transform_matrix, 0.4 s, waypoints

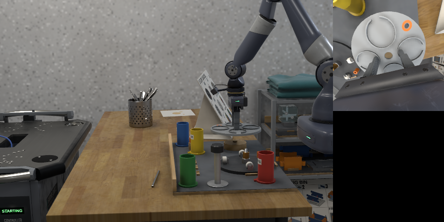R 379 -179 107, 0 0 -100, -7 -100 0, 58. Base. Camera 752 1704 534, -5 -98 -19, -100 6 -3
matrix: 0.997 -0.072 -0.002 0.379 -0.072 -0.997 -0.001 -0.179 -0.001 0.001 -1.000 0.107; gripper: 0.058
base: 0.000 0.000 0.000

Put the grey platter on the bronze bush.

matrix: 0.871 -0.492 -0.001 0.381 -0.492 -0.871 -0.001 -0.111 0.000 0.002 -1.000 0.110; gripper: 0.050
